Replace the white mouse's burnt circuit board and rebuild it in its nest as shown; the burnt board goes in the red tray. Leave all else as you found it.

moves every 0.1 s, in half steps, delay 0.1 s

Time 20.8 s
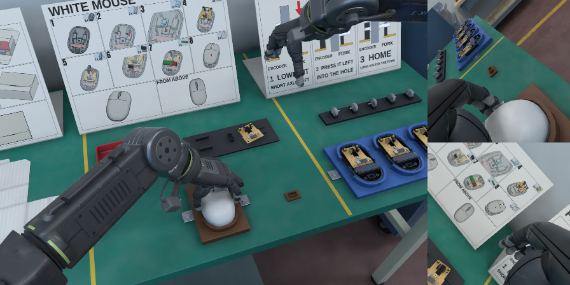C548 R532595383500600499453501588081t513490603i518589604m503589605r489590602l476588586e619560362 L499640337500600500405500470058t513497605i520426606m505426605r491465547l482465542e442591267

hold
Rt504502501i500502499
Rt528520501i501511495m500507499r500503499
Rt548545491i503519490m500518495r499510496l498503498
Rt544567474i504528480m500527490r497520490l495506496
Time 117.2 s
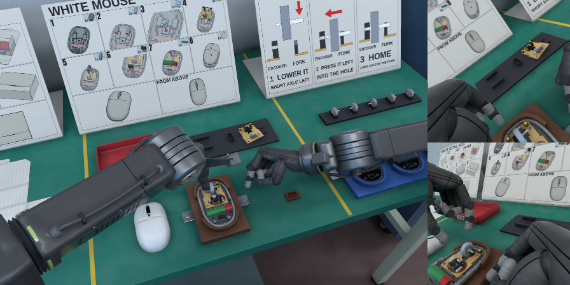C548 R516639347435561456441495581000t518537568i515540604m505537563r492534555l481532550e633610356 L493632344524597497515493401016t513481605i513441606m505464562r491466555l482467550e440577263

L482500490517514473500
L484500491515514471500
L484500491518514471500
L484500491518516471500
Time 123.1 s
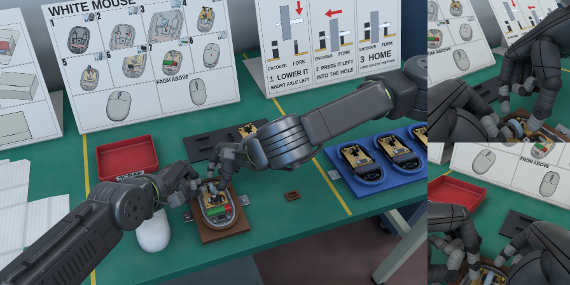C548 R498634346459587474471514595020t513517604i513562605m505537563r492534556l482533550e593594364 L491638343558581509496513401000t518463568i515460604m506464563r492466555l481467550e437589249

hold
L504502501
L506510499
L506516499
L506520499
L504518501
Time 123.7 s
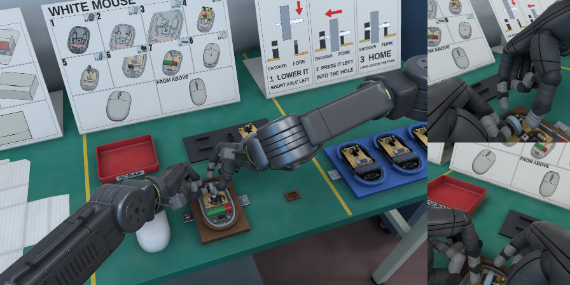C548 R498634346459587474471514595020t513517604i513562605m505537563r492534556l482533550e593594364 L492640343558581509496513401000t518463568i515460604m506464563r492466555l481467550e437590249

L503516499
L504516498i499497501
L504514498
L504512498
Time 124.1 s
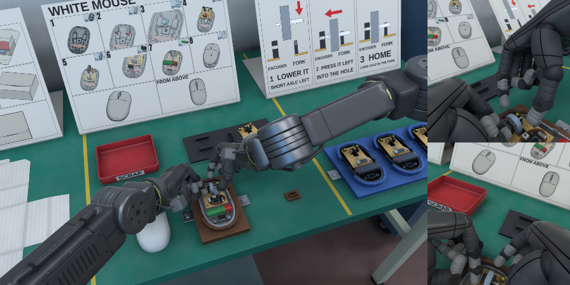C548 R498634346459587474471514595020t513517604i513562605m505537563r492534556l482533550e593594364 L492640343558581510497514401000t518463568i515461604m506464563r492466555l481467550e437590250

L504510498
hold
hold
L502508497
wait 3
R500500500t500503500i500499500
R497504501t500508499i501493499m500500499r500500499l500500499e494488501
R496508499t500503500i500498500r500500499l501500500
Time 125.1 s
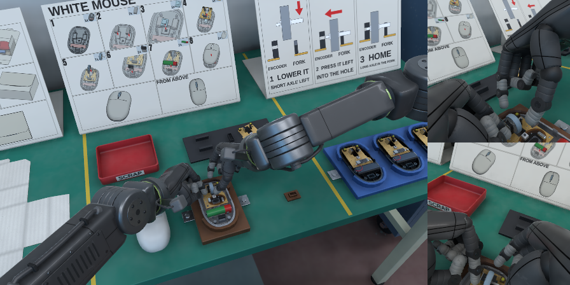C548 R498634346459587474471514595018t513518604i513561605m505537563r492534556l482533550e593594364 L492640343558581509497514401000t518463568i515461604m506464563r492466555l481467550e437590249

R494508501t500507499i500493499l500500499e492480502 Li499498500
R496508499t499498500i499502500m500500501r500500501l500500501 Li500499500
R497508501t500497500e493480500 Li500498500
R501510498 Li500503499
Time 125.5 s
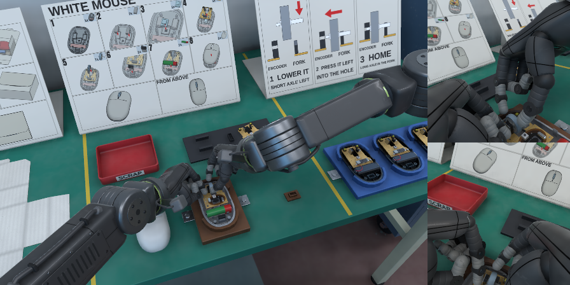C548 R496636346459587474471514595012t513522604i513557605m505537562r492534555l482533550e592592364 L492640343558581509497514401000t518463568i515460604m506464563r492466555l481467550e437591249

R501508498e494480501 Li500504499
R503508499 L504508498i501505498
Li501505498
Li500503499
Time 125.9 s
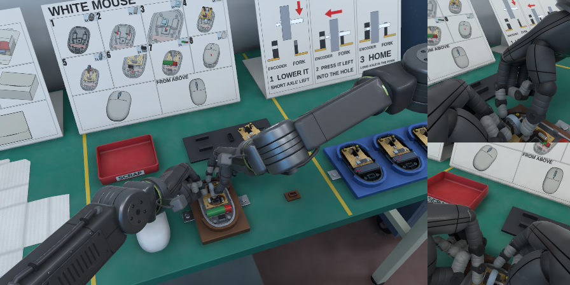C548 R496638346459587474471514595016t513519604i513560605m505537563r492534556l482533550e591589364 L492640344558581509497514401000t518463568i515463603m506464563r492466555l481467550e437591249

Li500503499
L502508497i501504498
L502508497
L502508497
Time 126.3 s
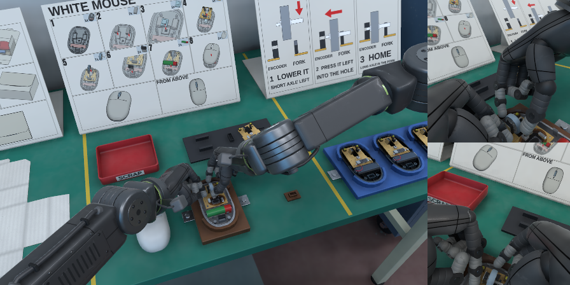C548 R496638346459587474471514595016t513519604i513560605m505537563r492534556l482533550e591589364 L492641344558581509497514401000t518463568i516467601m506464563r492466555l481467550e437591250

R501500498t500504500i500497500e498494499
R499502497 L504508498
Rt500504500i500497500e491486499 L504508498
Rt500503500i500496500
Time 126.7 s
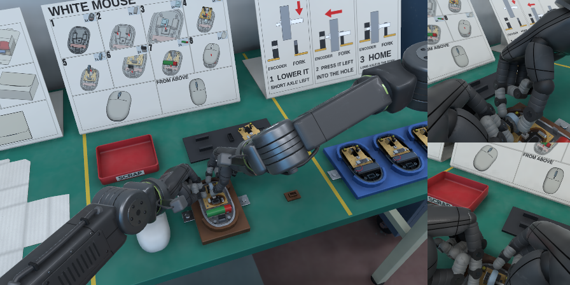C548 R496638346459587474471514594012t513523604i513557605m505537563r492534556l482533550e591588364 L492641343558581509497514401000t518463568i516469600m506464563r492466555l481467550e437590250

Rt500503500 L502510497i499499501
R501498498t500499500i500501500
Rt500509498i501491498m500500498r500500498l500500499 L502508497
Rt501515495i502484495m500500497l501500498
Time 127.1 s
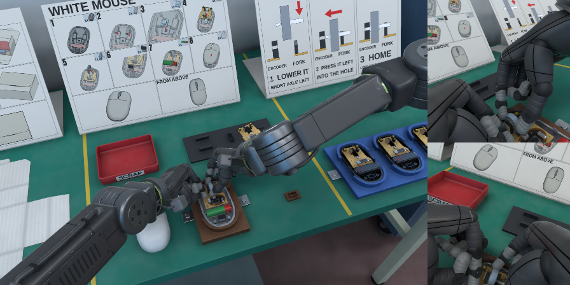C548 R496638346459587474471514595010t513524604i513557605m505537563r492534556l482533550e590587364 L492641344558581509497514401000t518463568i516469600m506464563r492466555l481467550e437591250

Rt501511497i502488497r500500497
Rt501511497i502487496m500500497l501500498
Rt501512497r500500498l501500498
Rt501512496i502486495m500500497r500500498 Li499498501
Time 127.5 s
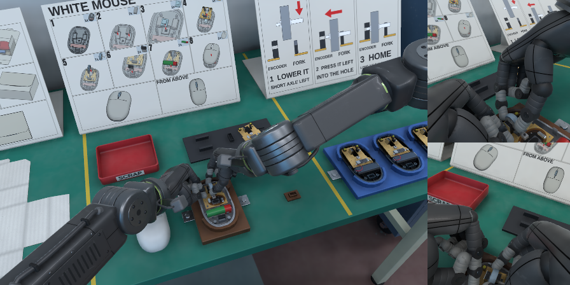C548 R496638346459587474471514595007t513526604i513555605m505537559r492534553l483533548e590587364 L492641343558581509497514401000t518463568i516469600m506464563r492466555l481467550e437591250

R503500499t501513495i502485495r500500498l500500498
R506500499t501514495m500500497r500500498l500500498 Li499497501
R507500500i502485495r500500498l500500498
R509500501t501516495i503483494m500500498r500500498l500500498 Li498495502
Rt501518493i503480492m500500498r500501498
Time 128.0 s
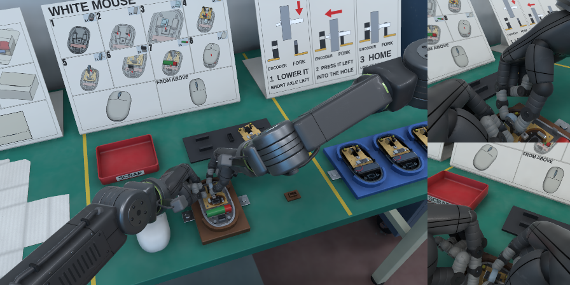C548 R497638346459587474471514595007t514527604i513555605m505537555r492533550l482533545e591587364 L492641343558581509497514401000t518463568i516469600m506464563r492466555l481467550e437591250

R509500501t500521492i503477491m500501498l500501499
R511500502t501523490i504475489r500501499l500501499
R512498504t501525489i503473488
Ri501473487r500501499l500501499
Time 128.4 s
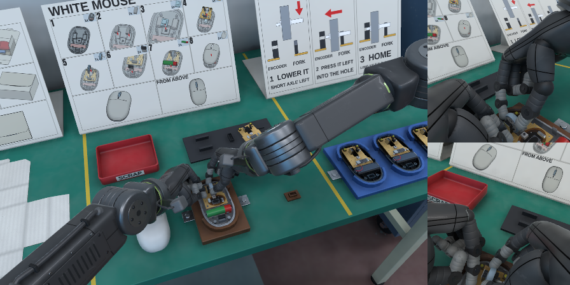C548 R497638346459587474471514595006t516527604i517554605m505538553r492534548l482534544e591587365 L492641343558581509497514401000t518463568i516468600m506464563r492466555l481467550e437591250

hold
Rt498516494i503480492 Li498497502
Rt496510496i501487495m500500501r499501500l500500501
Rt498504499i501494498m500500502r499500501
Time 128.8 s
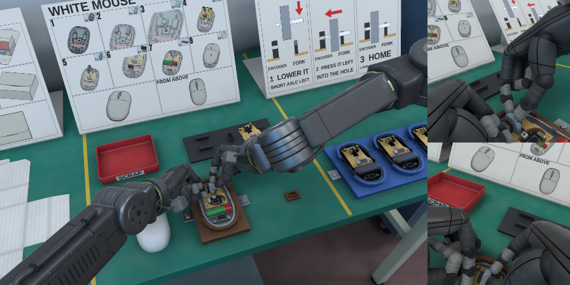C548 R498637347458587474471514595000t516532603i514549604m505538553r492535547l482535543e593586365 L492641343558581509497514401000t518463568i516468600m506464563r492466555l481467550e437591250

Rt498498501i501500500m500499503r500500502l501499502
Rt499498501i499505502m500499504r500499503l501499503
Li498496502
Rt500503499i499501501m500500502r500500502 Li498495502
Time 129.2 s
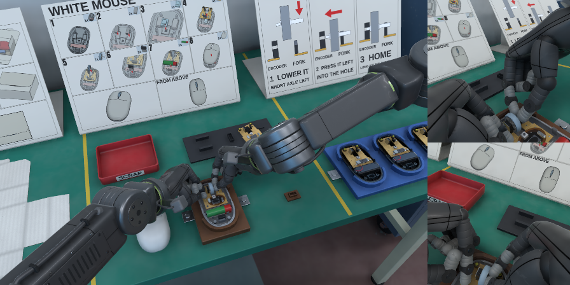C548 R499638346459587474471514595000t513532603i515544602m505537556r492535550l482534545e593587365 L492641343558581509497514401000t518463568i516469601m506464563r492466555l481467550e437591250

Rt501505499i500499501
R500502500t501503499i500501501m500500501r500500501
Rt500496501i499507502m500500502r500500502l500500501 Li497493503
R499500497t499489502i498514503l500500502
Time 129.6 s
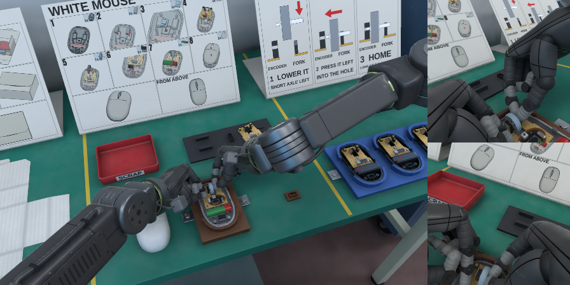C548 R499637347459587474471514595000t513533603i514543603m505537558r492535552l482534546e593587365 L492641343558581509497514401000t518463568i516469600m506464563r492466555l481467550e437591250

R499498497t499487502i498516503m500500502r500500502l500500502
R500496500t500490501i498517503m500500502r500500502 Li497493503
R499496502i499512501m500500502l500500501
R500494500i500503500m500500502r500499502l500499502
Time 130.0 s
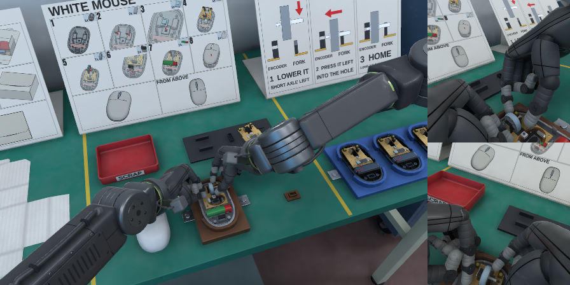C548 R498637346459587474471514594013t512521605i513558605m505536560r492535554l482534549e592586365 L492641343558581509497514401000t518463568i516468601m506464563r492466555l481467550e437591250

R495496497i500499500r500499501l500499501
R491498496i500497500
R488500496
R488502496 Li497492503
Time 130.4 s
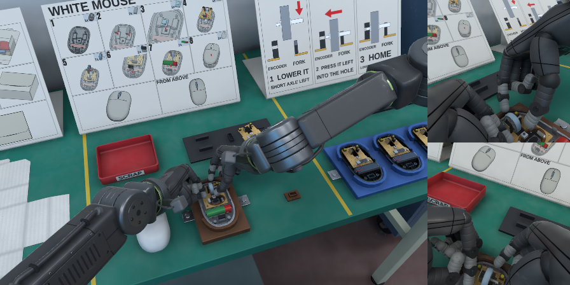C548 R498637346459587474471514594017t513519604i513561605m505536562r492534556l482533550e592586365 L492641343558581509497514401000t518463568i516468601m506464563r492466555l481467550e437591250

R489502495
R492502494
R495504497 Li497493503
R498506499
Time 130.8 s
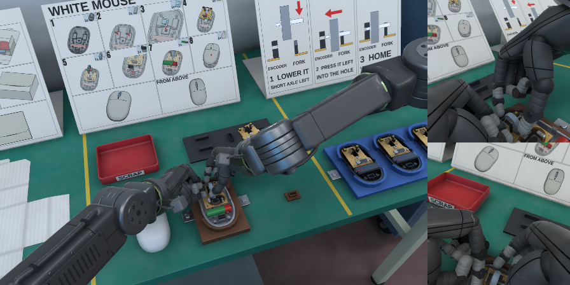C548 R495637345459587474471514594016t513519604i513560606m505536562r492534556l482533550e589586364 L492641343558581509497514401000t518463568i516468600m506464563r492466555l481467550e437591250

R502508501 Li497494503
R502506501
Li498495503
hold
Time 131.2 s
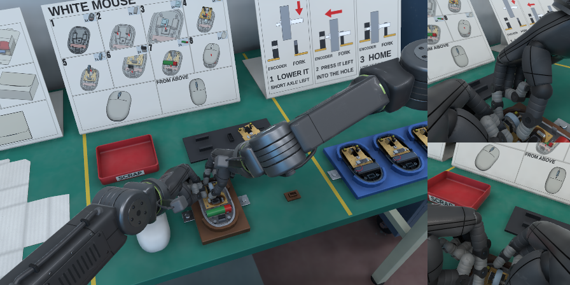C548 R495638345459587474471514594016t513519604i513560605m505536562r492534556l482533550e589587364 L492641343558581509497514401000t518463568i516468600m506464563r492466555l481467550e437591250

Li498495502
hold
hold
Rt500505500i500494500
Li498496503
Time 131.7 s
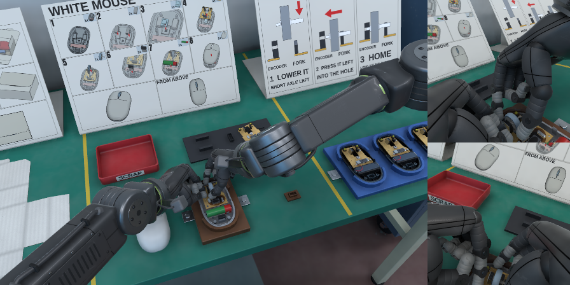C548 R495638345459587474471514595016t513519604i513559606m505536562r492534556l482533550e589587364 L492641343558581509497514401000t518463568i516468600m506464563r492466555l481467550e437591250

R502500501i500494500
Rt500504500i500499499 Li498496502
Rt500505499i501492498 Li499496502
Rt501510497i502486496m500500497r500500497l500500498 Li498496502
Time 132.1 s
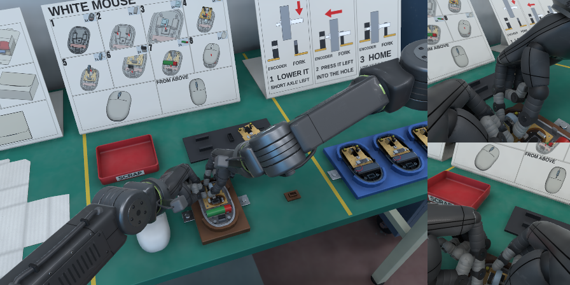C548 R495638345459587474471514594009t513524605i513556605m505536562r492534556l482533550e589587364 L492641343558581509497514401000t518463568i516469600m506464563r492466555l481467550e437591250

Rt501509497i502488497l501500498 Li498495502
Rt500509497
Rt499509497i501489496m500500497r500500498l501500498 Li498494502
Rt499505499i501492498r500500498 Li498494503
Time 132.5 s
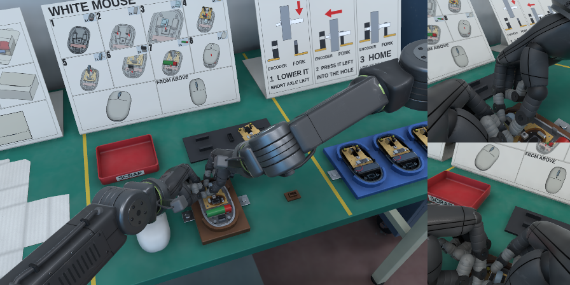C548 R495638345459587474471514595005t515527604i514552605m505536559r492534553l483533548e589587364 L492641343558581509497514401000t518463568i516468600m506464563r492466555l481467550e437591250

Rt499502499i501495498m500500497r500500498l500500498
Rr500501498l500501499
Rm500501500r500501499
Rt499504499i500494498m500500501r500501500l500501500
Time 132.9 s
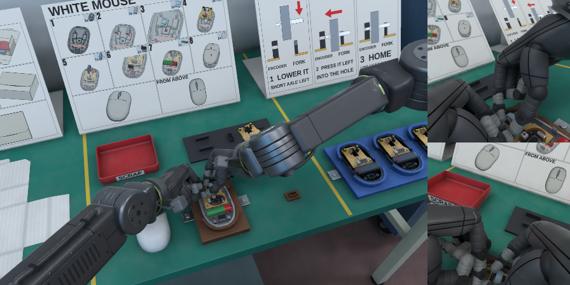C548 R495638345459587474471514595005t515527603i514551604m505537556r492534550l483533546e589587364 L492641343558581509497514401000t518463568i516468601m506464563r492466555l481467550e437591250

Rt499505499i500493498
Rt499507499i501492498
Rt499507498i501491497
Rt499509497i501490497 Li498494503
Rt499510497i501489497m500500499r500500499
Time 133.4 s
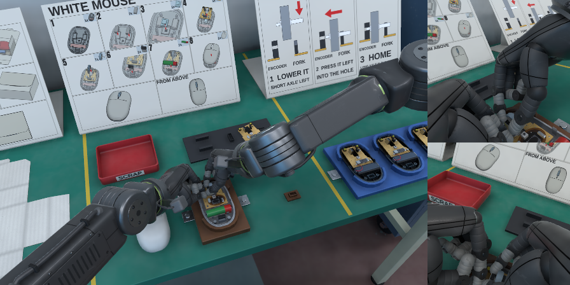C548 R495638345459587474470514594002t514528603i514549604m505537557r492535551l482534546e589587364 L492641343558581509497514401000t518463568i516468601m506464563r492466555l481467550e437591250

R506500502t500511496i502488496l500500499 Li498493503
R508500503t500512496i502487495m500500498r500501498
R511502502t499510497i501489496m500500498l500500498 Li497492503
Rt499507498i501492497r500501498 L501508498
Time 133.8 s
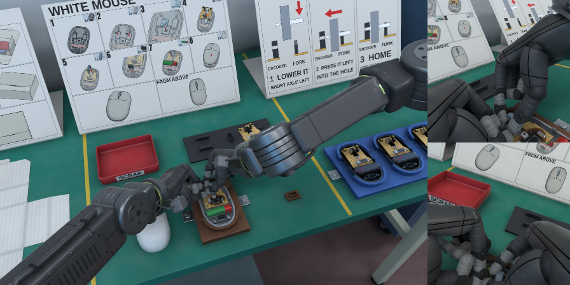C548 R495638345459587474470514594000t515530603i514548604m506537555r492535549l482534545e589587364 L492641343559581509497514401000t518463568i516468601m506464563r492466555l481467550e437591250

R512502501t498504499i500495498m500501498l500501499
R513502502t498502500i500496499m500501499 L503508499
R513502502t497501500i499497500m500500501r500500501l500500501
R514502505t497500500i499498500m500500502r500499502l500499502
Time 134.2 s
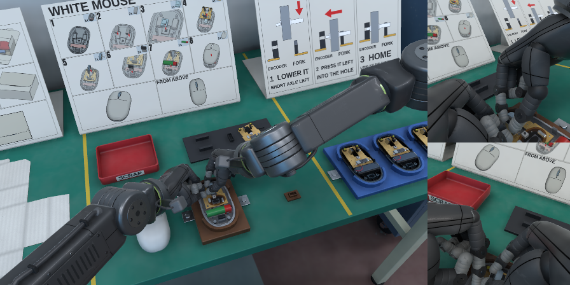C548 R495638345459587474470514594001t516529604i514549605m506537554r492536548l482535544e590587364 L492641343559581509497514401000t518463568i516467601m506464563r492466555l481467550e437591249

Rm500500503r500499503 Li498494503
Rt497500500i499500499m500500503r500499503l500499502
Rt496500500m500499503l501500502 Li498494502
Rt496499500m500499503r500500502l501500502 L503508499i498494502
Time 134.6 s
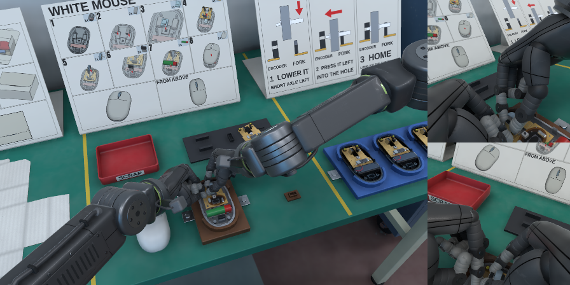C548 R496638345459587474470514594002t516529604i514550605m506537557r492535551l482533546e590587364 L492641343559581509497514401000t518463568i516467601m506464563r492466555l481467550e437591250

R512502504i499500500l500500502
Rm500500502r500500502
Ri499501500
Li498495502
Ri499497500m500500501l500500501 Li498496502
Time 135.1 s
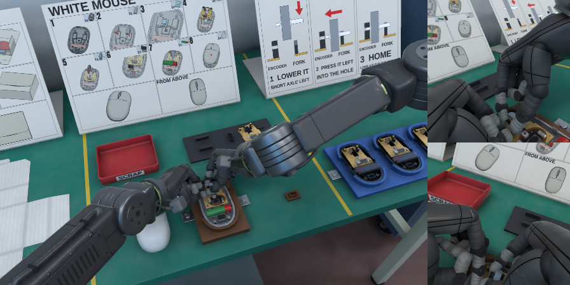C548 R496638345459587474470514594003t516528604i515551606m506536561r492534554l482533549e591587364 L492641343559581509496514401000t518463568i516467601m506464563r492466555l481467550e437591250

Ri499497500
R514502505r500499501
Li499497502
R517504504
R518504503 Li499498501
R519504504
hold
